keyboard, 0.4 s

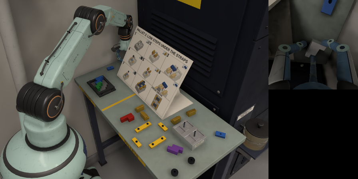R -79 794 1208, 0 100 0, -21 0 98, 50, tips 0 -30 146, 31 17 147, -29 17 146. Base. Camera 1679, -3 65 76, 100 4 0

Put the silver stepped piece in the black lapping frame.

> x5 thumb 0 7 0
